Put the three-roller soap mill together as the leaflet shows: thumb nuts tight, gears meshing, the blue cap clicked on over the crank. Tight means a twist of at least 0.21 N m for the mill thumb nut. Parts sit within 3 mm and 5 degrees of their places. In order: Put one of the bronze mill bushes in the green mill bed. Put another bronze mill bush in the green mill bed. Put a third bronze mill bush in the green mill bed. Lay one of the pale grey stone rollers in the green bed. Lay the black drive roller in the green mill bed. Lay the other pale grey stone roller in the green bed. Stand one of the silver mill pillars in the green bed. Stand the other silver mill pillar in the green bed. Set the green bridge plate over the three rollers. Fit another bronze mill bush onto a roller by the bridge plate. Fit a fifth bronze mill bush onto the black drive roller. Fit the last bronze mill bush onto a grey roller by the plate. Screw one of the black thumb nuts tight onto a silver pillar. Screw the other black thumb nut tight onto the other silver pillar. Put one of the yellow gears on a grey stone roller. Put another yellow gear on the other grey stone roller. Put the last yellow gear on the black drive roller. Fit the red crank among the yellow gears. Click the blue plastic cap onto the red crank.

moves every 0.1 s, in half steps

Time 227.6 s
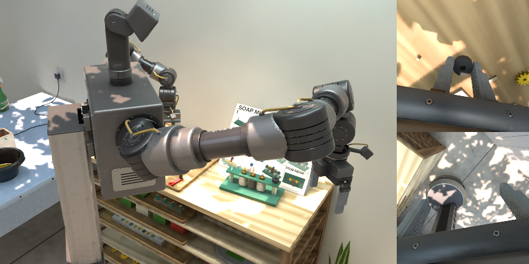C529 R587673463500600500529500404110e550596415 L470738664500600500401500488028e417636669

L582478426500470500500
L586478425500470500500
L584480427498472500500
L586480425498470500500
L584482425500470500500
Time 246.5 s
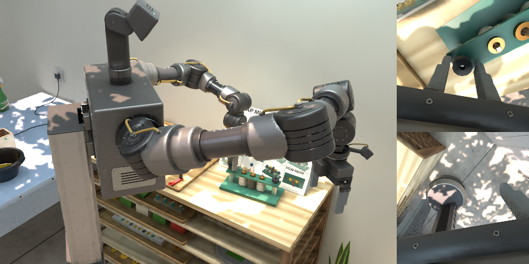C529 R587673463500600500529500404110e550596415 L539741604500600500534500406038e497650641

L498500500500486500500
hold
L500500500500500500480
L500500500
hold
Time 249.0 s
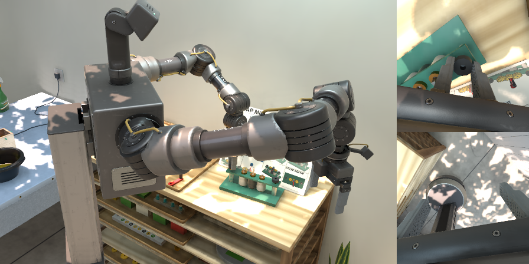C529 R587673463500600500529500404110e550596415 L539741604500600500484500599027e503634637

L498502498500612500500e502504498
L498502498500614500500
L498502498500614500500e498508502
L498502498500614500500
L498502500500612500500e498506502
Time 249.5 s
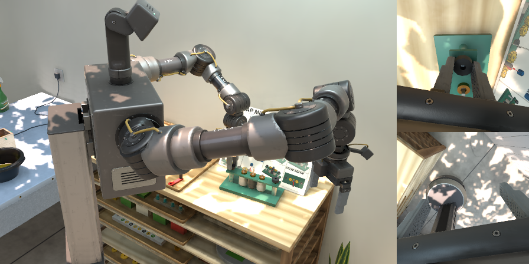C529 R587673463500600500529500404110e550596415 L539741604500600500575500566027e503634637

L498502500500612500500
L498502500500614500500e502500498
L498502500500612500500e498506502
L500502500500612500500
L500502500500610500500
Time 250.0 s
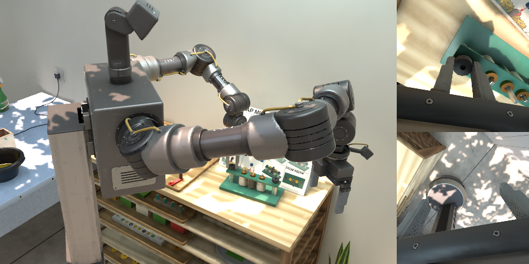C529 R587673463500600500529500404110e550596415 L539741604500600500596500473027e504634637

L500502500500592500500
L500502500500564500500
L500502500500534500500
L500502500500514500500
hold
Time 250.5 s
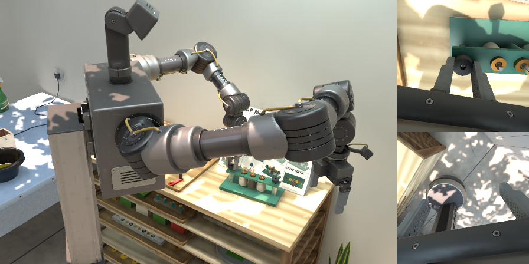C529 R587673463500600500529500404110e551596415 L539741604500600500577500437027e505631636

hold
L500502500500498500514
L500502500500498500511
hold
hold
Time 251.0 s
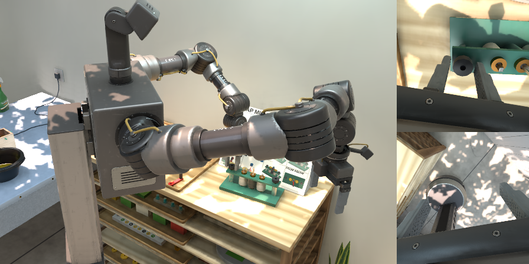C529 R587673463500600500529500404110e550596415 L539742604500600500578500437038e505631635

L500498500500484500500
L500498500500442500500
L500498500500406500500
L502500500500390500500
L502500502500388500500
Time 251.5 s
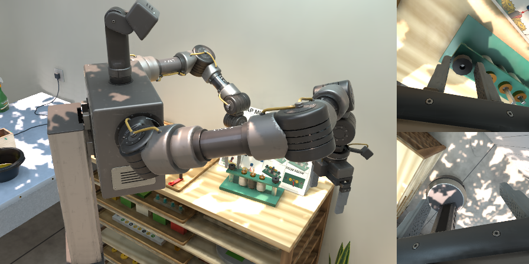C529 R587673463500600500529500404110e550596415 L539741604500600500600500497038e503635637

L500500502500386500500e489518509
L498498500500386500500
L498498498500388500500
L498500500500388500500
L500500502500388500500
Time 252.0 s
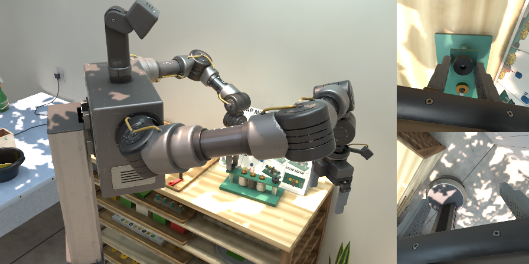C529 R587673463500600500529500404110e551596415 L539741604500600499556500583038e501640639

L500502502500388500500
L500502500502388500500e496518502
L498502498500388500500
L500500496500388500500
L500498500500388500500
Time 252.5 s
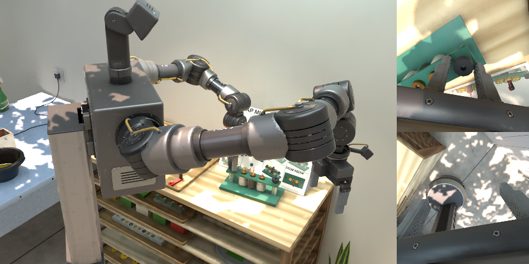C529 R587673463500600500529500404110e550596415 L539741604500600500461500592038e499646641

L500500500500386500500
L500500500500388500500e498510500
L498502500500388502500e504494498
L500500500500388500500
L500500500500386500500e500500500
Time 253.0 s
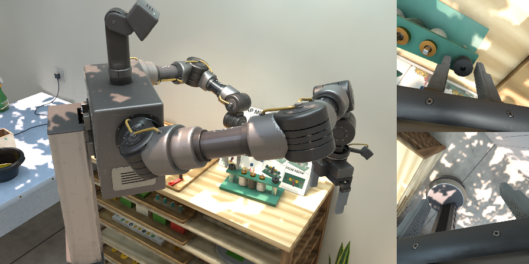C529 R587673463500600500529500404110e550596415 L539741604500600500401500516038e498648641

L500500500500388500500e502498498
L500498500500388500500
L498500500500388500500e500500500
L498500500500388500500e500500500
L500498500500386500500e500500500
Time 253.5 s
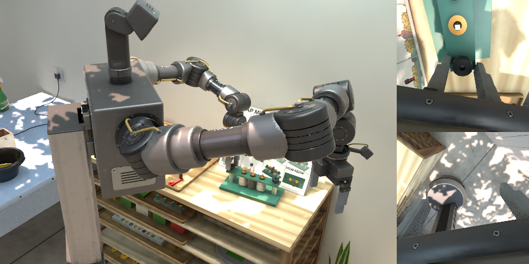C529 R587673463500600500529500404110e550596415 L539741604500600500433500426038e498648641

L500500500500388502500e500498500
L500500500500388500500e500500500
L500500500500388500500
L498500500500398500500
L500500502500422500500
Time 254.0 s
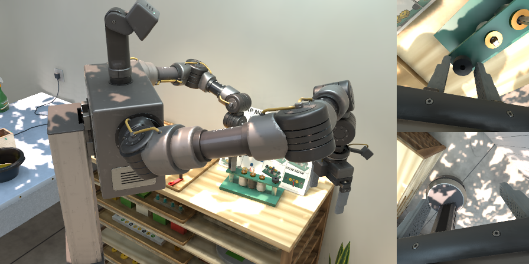C529 R587673463500600500529500404110e550596415 L539741604500600500521500402038e497650641

L500500500500450500500
L500500500500478500500
hold
hold
L498500500500500500480
hold
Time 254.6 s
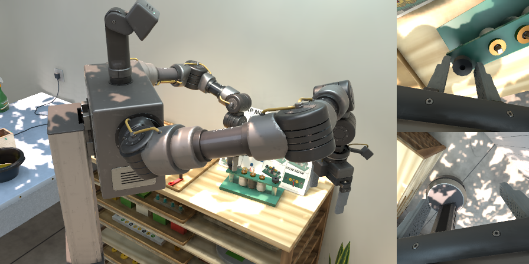C529 R587673463500600500529500404110e550596415 L539741604500600500536500407038e497651641

hold
hold
hold
hold
L500498500500516500500e502492500
L500498500500558500500
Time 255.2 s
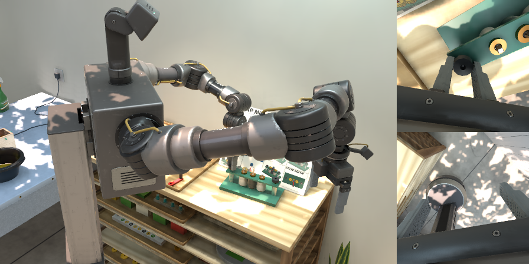C529 R587673463500600500529500404110e550596415 L539741604500600500533500405028e497651641

L500500500500594500500
L500500500500610500500e508478498
L500500500500612500500
L500500500500612500500
L500500498500612500500
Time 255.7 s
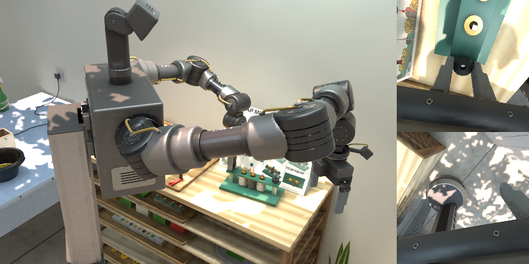C529 R587673463500600500529500404110e550596415 L539741604500600500445500417028e498646641

L500500498500612500500e510476495
L500500498500612500500
L500500498500612500500
L500498498500612500500
L500498498500612500500
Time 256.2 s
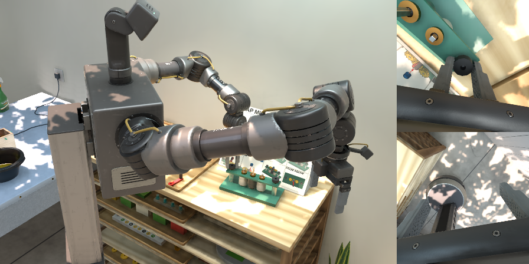C529 R587673463500600500529500404110e550596415 L539741604500600500400500501028e500641640

L500498498500612500500e515474489
L500498498500612500500
L498498498500612500500
L498498498500612500500
L498500500500612500500
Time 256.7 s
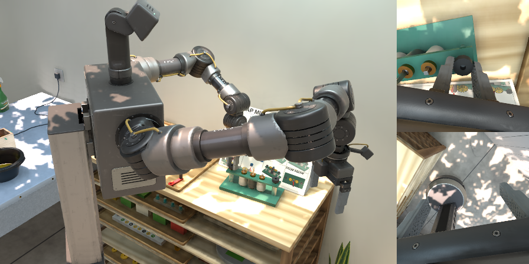C529 R587673463500600500529500404110e550596415 L539742604500600500446500584028e503636638

L498498500500612500500e504494496
L498498500500614500500
L498498500500612500500e500500500
L498498500500612500500
L498498500500612500500e498504502
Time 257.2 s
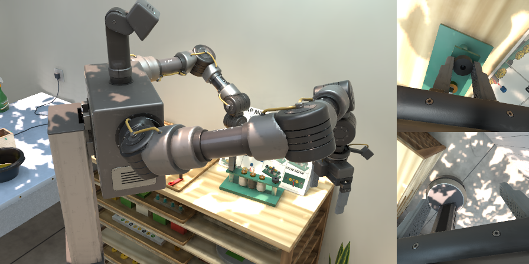C529 R587673463500600500529500404110e550596415 L539742604500600500542500591028e504634637

L498498500500614500500
L498498502500612500500e496504504
L498498502500612500500
L498500502500612500500e500502500
L498500502500612500500e500502500
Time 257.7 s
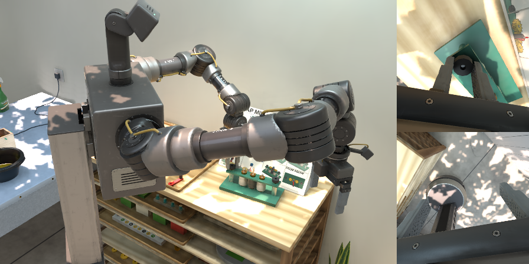C529 R587673463500600500529500404110e550596415 L539742604500600500599500514028e504634637

L498500502500612500500
L500498500500602500500
L500498500500578500500
L500498500500550500500
L500498500500524500500
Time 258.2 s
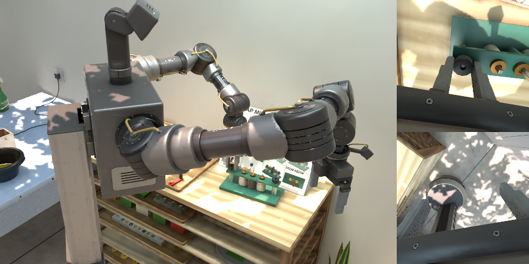C529 R587673463500600500529500404110e550596415 L539742604500600500581500441028e505632636

hold
hold
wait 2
L500498500500500500514
L502498500500500500509
hold
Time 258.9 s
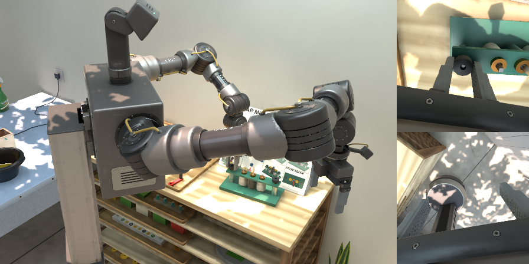C529 R587673463500600500529500404110e550596415 L539742604500600500579500438035e505632636

hold
hold
hold
L498500500500482500500
L498500500500442500500
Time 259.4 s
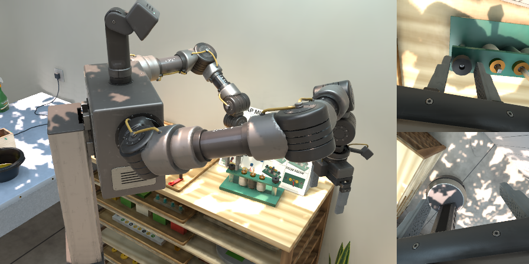C529 R587673463500600500529500404110e550596415 L539741604500600500584500446037e505632636

L498500502500406500500
L500500500500390500500
L500500500500388500500
L500502500500386500500
L500502500500388500500e494516506
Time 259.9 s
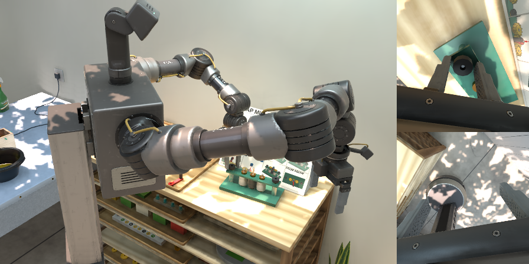C529 R587673463500600500529500404110e550596415 L539742604500600500592500539037e502638639

L500500500500388500500
L500498500500388500500
L498500500500388500500
L500500500500388500500
L500502500500388500500
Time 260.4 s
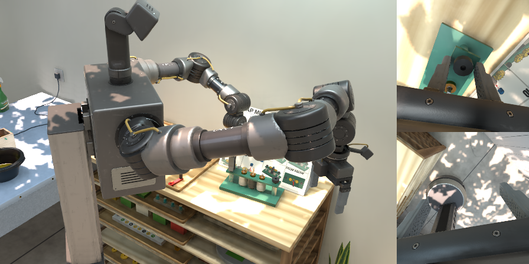C529 R587673463500600500529500404110e550596415 L539742604500600500517500598037e500643640

L500500500500388500500
L498500500500388500500
L500498500500388500500e498512500
L500500500500388502500
L500500500500386502500e500506498
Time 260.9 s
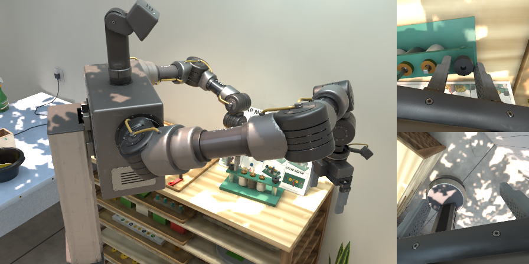C529 R587673463500600500529500404110e550596415 L539742604500600500427500568037e498648641

L498500500500388500500e502500498
L500498500500388500500
L500500500500388500500e502500498
L500500500500388500500
L500498500500390500500e500500500
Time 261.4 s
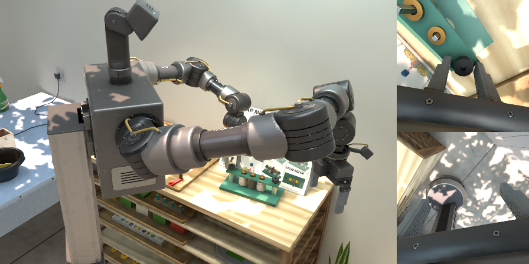C529 R587673463500600500529500404110e550596415 L539741604500600500403500475037e498648641

L498500500500388502500e502498498
L500500500500388500500
L502500500500386500500e502500498
L500500500500388500500e504494498
L500498500500388500500
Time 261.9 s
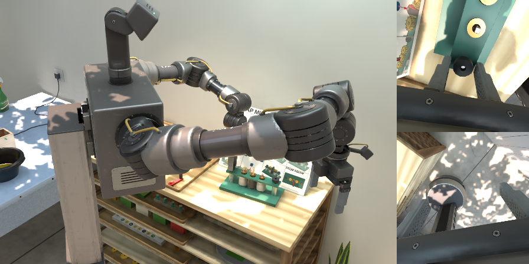C529 R587673463500600500529500404110e550596415 L539741604500600500468500405037e498648641

L498500500500388500500e500502500
L498502500500396500500e500498500
L500500500500422500500
L498500500500450500500
L500500500500476500500
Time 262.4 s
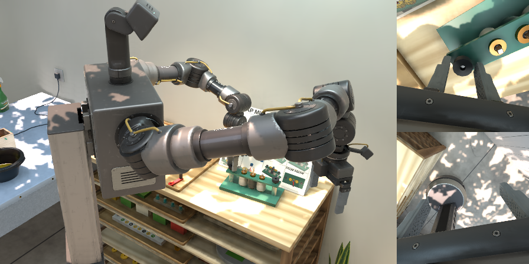C529 R587673463500600500529500404110e550596415 L539742604500600500537500407037e498649641

hold
hold
L498500500500502500480
hold
hold
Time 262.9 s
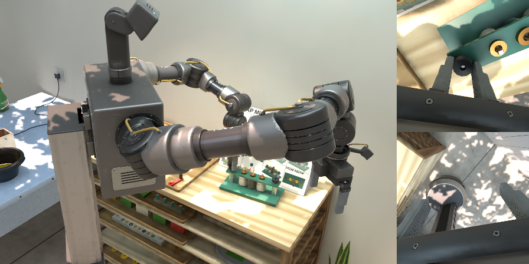C529 R587673463500600500529500404110e550596415 L539742604500600500538500407029e498649641

hold
L500500500498516500500
L500498500498554500500
L500498498500588500500e506482498
L500498498500602500500
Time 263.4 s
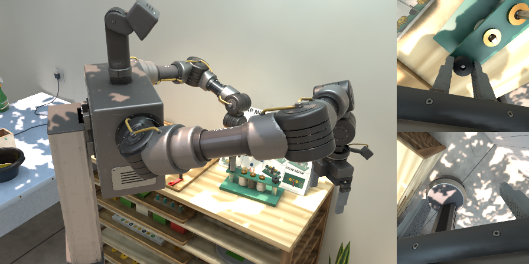C529 R587673463500600500529500404110e550596415 L539742604500600500496500400028e498648641

L500498498500606500500
L500498498500606500500e508478496
L500498500500606500500
L500498498500606500500
L500498498500608500500e508480494
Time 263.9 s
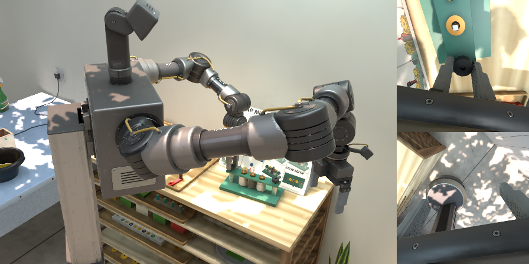C529 R587673463500600500529500404110e550596415 L539742604500600500417500444028e500643640

L500498498500606500500
L500498498500606500500e510474493
L500498498500606500500
L500498500500606500500
L500498500500606500500
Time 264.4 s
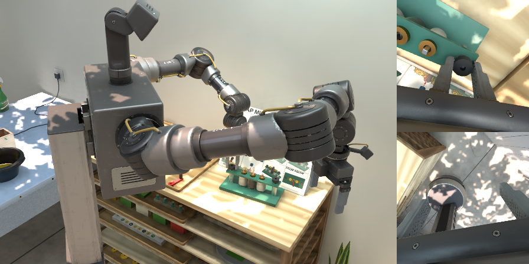C529 R587673463500600500529500404110e550596415 L539742604500600500406500535028e502637638

L500498500500606500500e513476489
L500498498500606500500e508488492
L500498498500606500500
L500498498500604500500e500500500
L500498500500594500500e496506504
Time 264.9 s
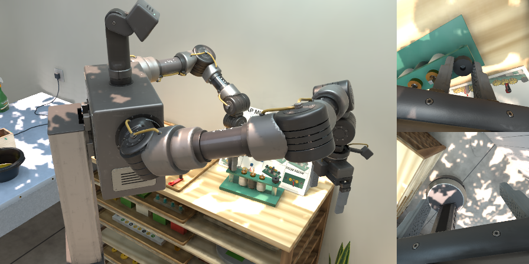C529 R587673463500600500529500404110e550597415 L539742604500600500472500596028e504634637

L500498500500566500500
L500498500500544500500
L500498500500534500500
L500498500500532500500
L500498498500532500500
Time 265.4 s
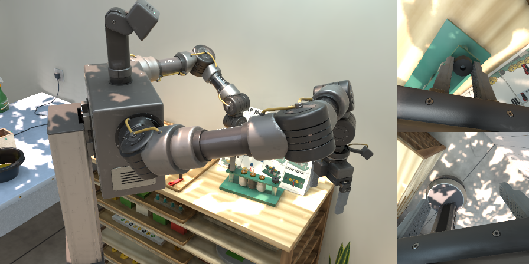C529 R587673463500600500529500404110e550596415 L539742604500600500509500600028e504634637

L500498498500528500500
L500498498500520500500e496506504
L500498498500514500500
L500498498500512500500
L500498498500512500500
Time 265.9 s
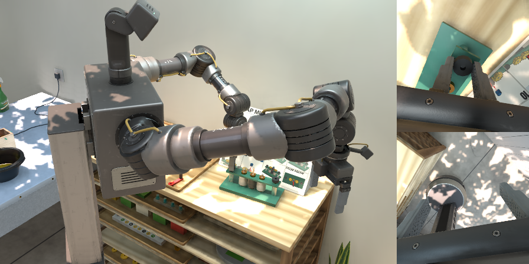C529 R587673463500600500529500404110e550596415 L539742604500600500523500597029e503635637

L500498498500514500500
L500498498500512500500
L498498498500512500500
L498498498498512500500
L498498498498512500500
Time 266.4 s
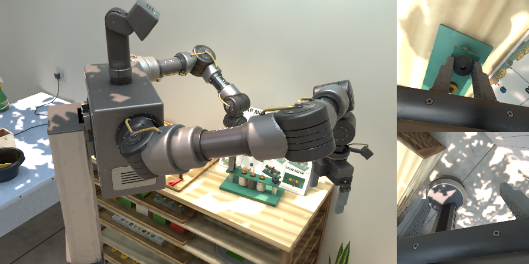C529 R587673463500600500529500404110e550596415 L539742604500600500533500594029e504635637

L498498498500512500500
L500498498500512500500
L500498498500514500500
L500498498500522500500
L498498498500530500500
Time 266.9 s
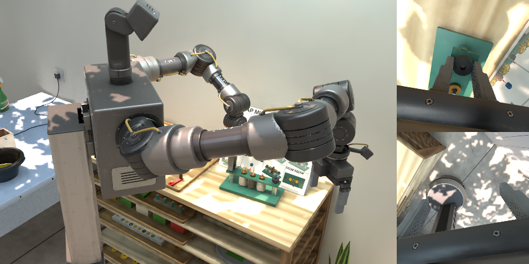C529 R587673463500600500529500404110e550596415 L539742604500600500546500589029e504634637

L498498498500532500500
L500498498500530500500e494510506
L500498500500530500500
L498500500498530500500
L498500500500532500500
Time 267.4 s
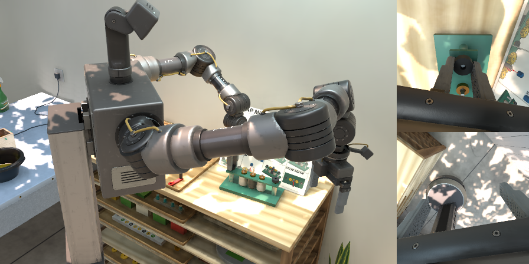C529 R587673463500600500529500404110e551596415 L539742604500600500568500574027e504635637

L498500500500528500500
L500500500500498500500
hold
hold
hold
hold
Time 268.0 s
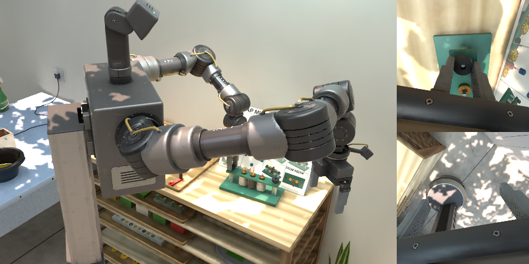C529 R587673463500600500529500404110e550596415 L539742604500600500570500572027e504635637

L500500502500512500500
L500500502500526500500
L498500502500526500500
hold
hold
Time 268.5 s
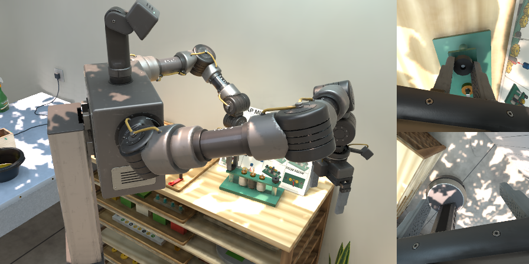C529 R587673463500600500529500404110e550596415 L539742604500600500578500563027e504634637

hold
hold
L500500502500504500514
L500500502500504500513
hold
hold
